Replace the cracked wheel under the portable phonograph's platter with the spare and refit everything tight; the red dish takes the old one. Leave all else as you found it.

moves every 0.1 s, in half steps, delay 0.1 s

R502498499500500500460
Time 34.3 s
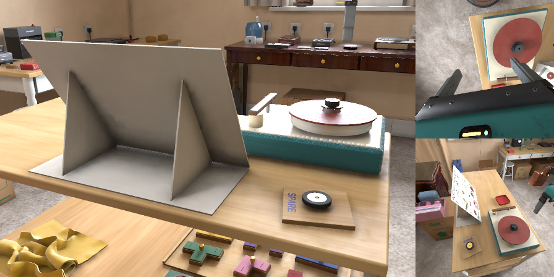C520 R580519482500600500469500405110

R500500494500514500460
R496504487500538500460
R489510474500568500463
R486514467500594500500
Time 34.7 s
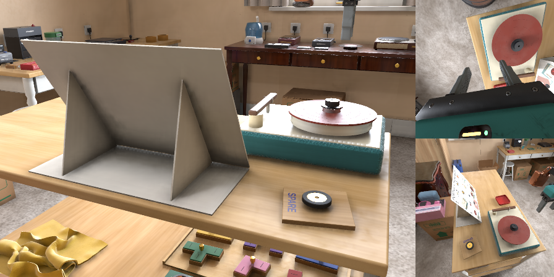C520 R579520481500600500457500410054

R482518460500612500500
R481518456501620502500
R480518457501622501500
R481518458500622500500
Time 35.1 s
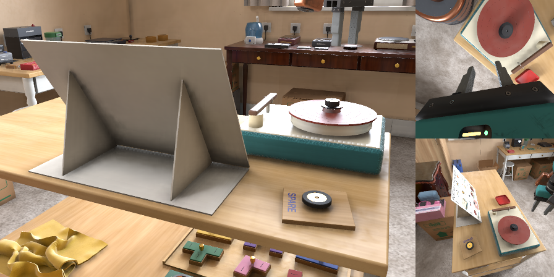C520 R576523474500600500410500455045

R482520459500624500500
R480520457500624500500
R480520456500624500500
R479518457500622500500
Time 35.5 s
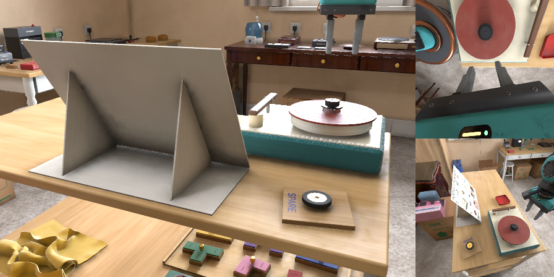C520 R572527467500600500404500528045

R481520458498622501500
R481520458498622501500
R483526458499622501500
R483532460500618500500
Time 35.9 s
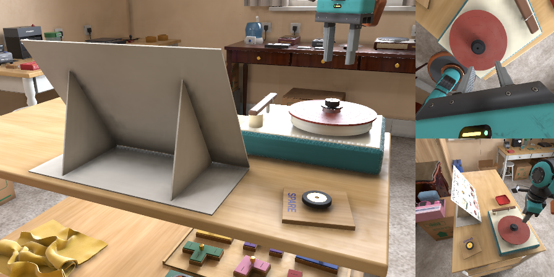C520 R568531459500600500456500590045

R485540466500598500500
R488544476500570500500
R496536485498540500500
R500520494
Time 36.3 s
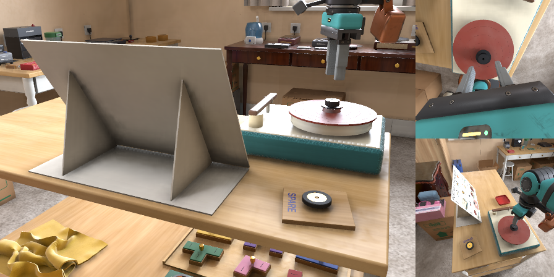C520 R566539454500600501504499600045

hold
hold
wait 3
R504496498
hold
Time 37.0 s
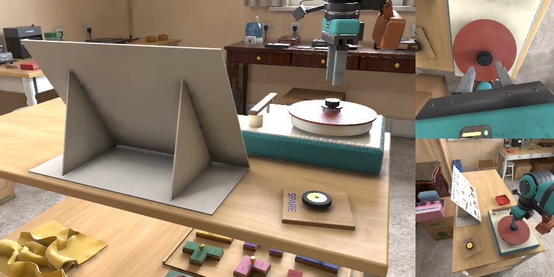C520 R566540454500600500506500600045

hold
hold
R502500500
R502512500
R502526498
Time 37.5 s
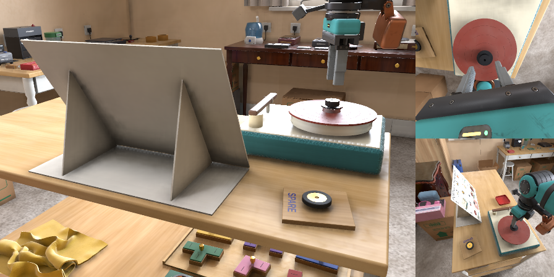C520 R566539454500600500506500600045

R502542498
R502548498
R502544500
R502538500
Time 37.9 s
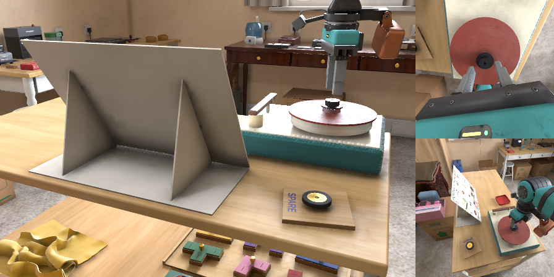C520 R566546454500600500506500600045

R502524500502500502500
R502514500
hold
R502500500500500500500
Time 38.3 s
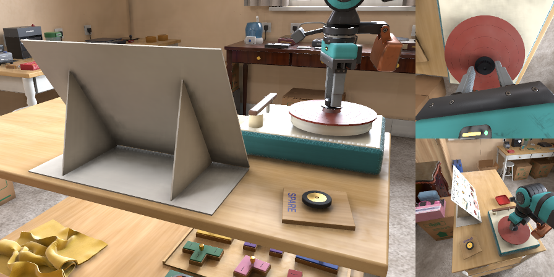C520 R566551454500600500506500600045

hold
R502498500500500500460
R500498500500500500460
R500498498500500500460
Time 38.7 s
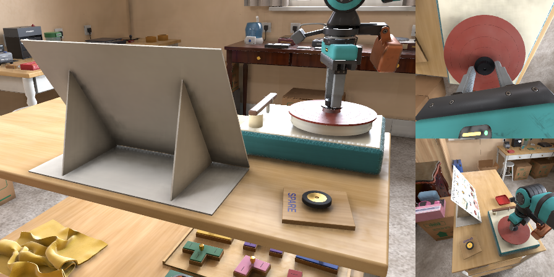C520 R566552454500600500506500600029

R500498498500500500490
R502498498500500500490
R502498500500500500490
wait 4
R500498498500466500500
R500498498500432500500
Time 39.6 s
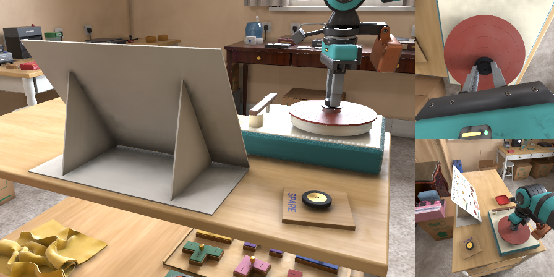C520 R566552454500600500506500600028

R500498498500396500500
R500498498500380500500
R501498498500370500500
R501498498500368500500
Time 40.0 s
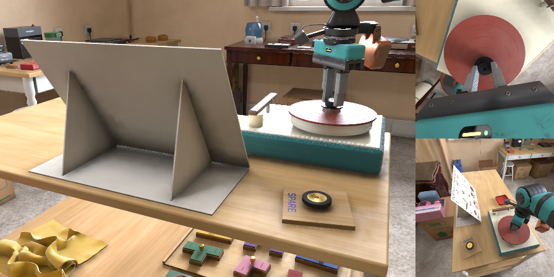C520 R566551454500600500457500590028

R501498498500366500500
R502498499500366500500
R502498499500366500500
R501498497500368500500
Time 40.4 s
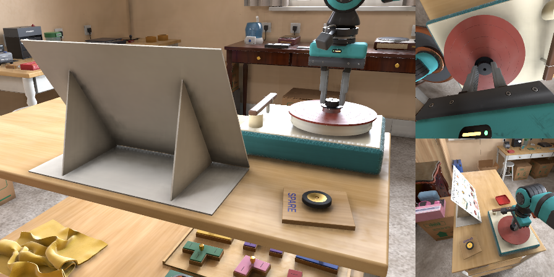C520 R566551454500600500405500532028

R502498498500368500500
R502498498500368500500
R502498499500368500500
R504498497501368498500
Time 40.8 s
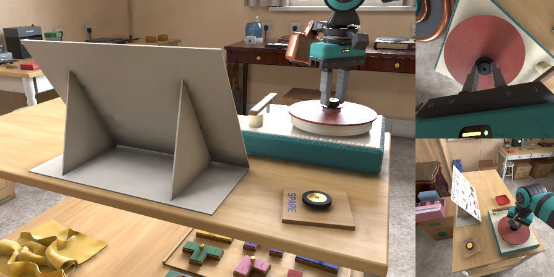C520 R566551454500600500411500454028

R503498497501368498500
R503498497502368499500
R504498498500368500500
R504498499500368500500
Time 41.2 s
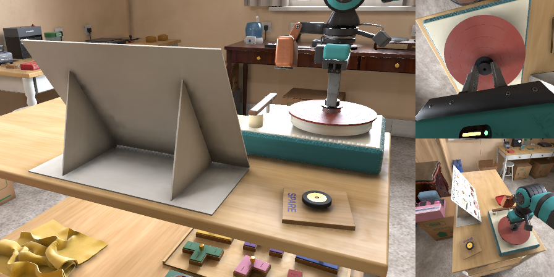C520 R566551454500600501472500404028

R504498498500368500500
R502498498500368498500
R503498499501368498500
R503498499501368498500
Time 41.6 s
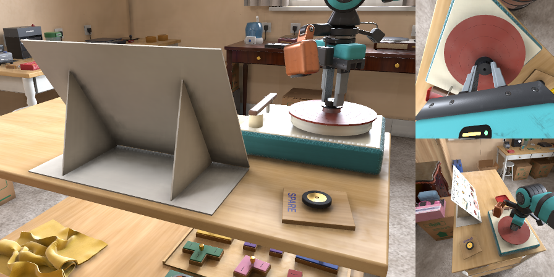C520 R566551454500600500557500418028

R503498500500368500500
R503498500500368500500
R502498499500368500500
R502498499500368500500
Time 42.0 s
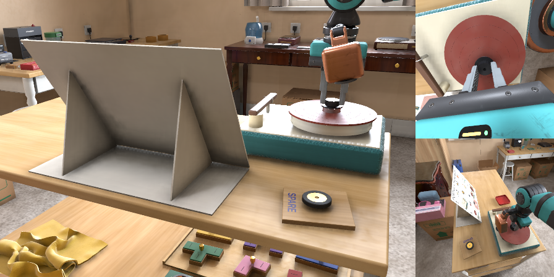C520 R566551454500600500597501474028

R502498500500368500500
R502498500502370498500
R503498499503380499500
R503498499501396498500
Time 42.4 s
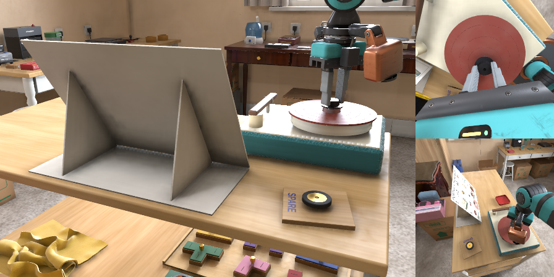C520 R566551454500600500586500551028

R501498498501432498500
R502498499502466499500
hold
hold
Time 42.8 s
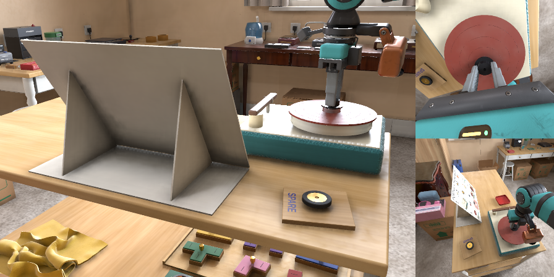C520 R566551454500600500552500585028

hold
R502498499500500500514
hold
hold
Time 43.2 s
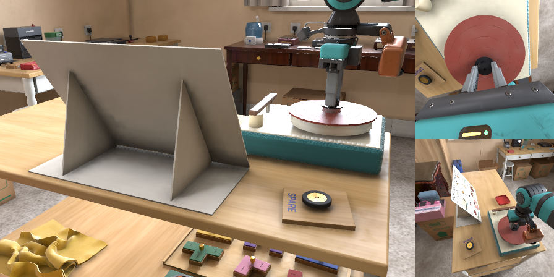C520 R566551454500600500552500586042

hold
R502498499500518500500
R502498499500550500500
R502498499500586500500
R501498502501612502500
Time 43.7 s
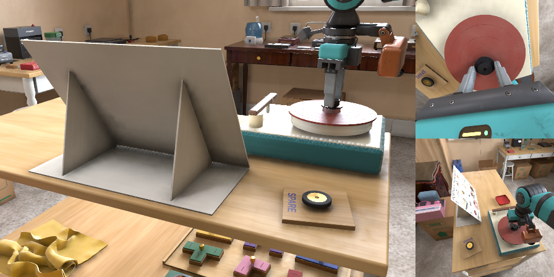C520 R566551454500600500560500580042

R501498501501626501500
R502498501500630500500
R503498499499632502500
R502498498500632502500
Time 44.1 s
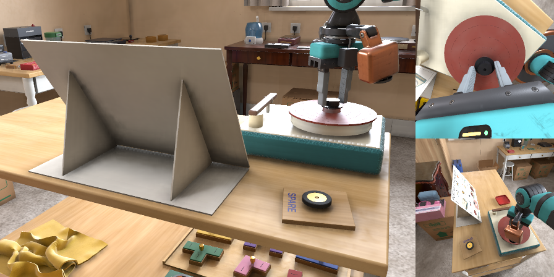C520 R566551454500600501598500521042

R502498498500634502500
R502496500500632500500
R502498499498632501500
R503498501498632501500
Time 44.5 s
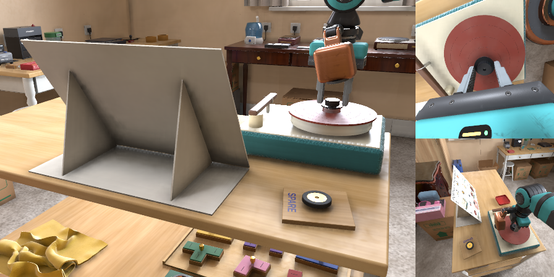C520 R566551454500600501577500436042

R503498500500632503500
R503496499502632501500
R501496498502632501500
R500498498500632500500
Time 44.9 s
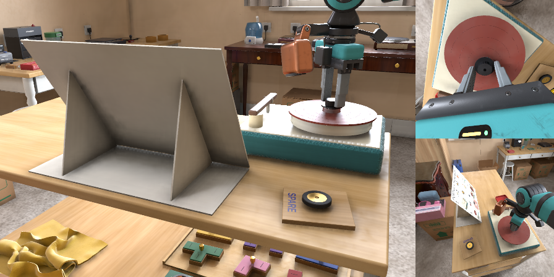C520 R566551454500600500508500400042

R500498500500632502500
R502498500500632502500
R502498499500632500500
R502498499500632500500
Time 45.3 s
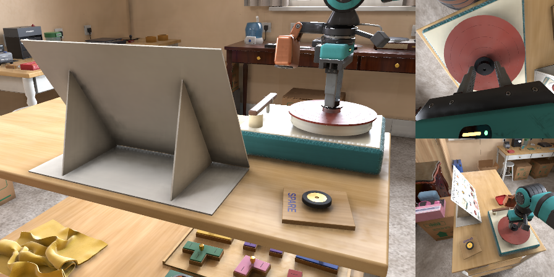C520 R566551454500600500442500419042

R501498499500632500500
R503498499500632500500
R503498499500626500500
R502498500500616500500
